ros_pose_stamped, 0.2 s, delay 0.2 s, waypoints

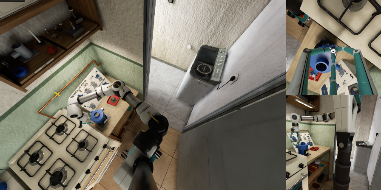R 551 55 964, 0 0 -100, 97 24 0, 12, tips 0 -14 199, 11 6 199, -9 6 199. Base. Camera 19 -55 1986, 28 -36 -89, -78 -62 0
pose: {position: {x: 0.5513, y: 0.0553, z: 0.9635}, orientation: {x: -0.617, y: -0.787, z: -0.001, w: 0.001}}
gripper: {position: 0.0121}
thumb: {thumb_x: 0.0000, thumb_y: -0.0136, thumb_z: 0.1985}
index: {index_x: 0.0115, index_y: 0.0056, index_z: 0.1993}
middle: {middle_x: -0.0094, middle_y: 0.0055, middle_z: 0.1991}
base: {forward: 0.0000, left: 0.0000, turn_left: 0.000}

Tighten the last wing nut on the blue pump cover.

pose: {position: {x: 0.5505, y: 0.0556, z: 0.9638}, orientation: {x: -0.910, y: -0.415, z: 0.000, w: 0.000}}
gripper: {position: 0.0000}
thumb: {thumb_x: 0.0000, thumb_y: -0.0057, thumb_z: 0.1964}
index: {index_x: -0.0017, index_y: 0.0002, index_z: 0.1945}
middle: {middle_x: 0.0023, middle_y: -0.0022, middle_z: 0.1947}
base: {forward: 0.0001, left: -0.0001, turn_left: 0.000}
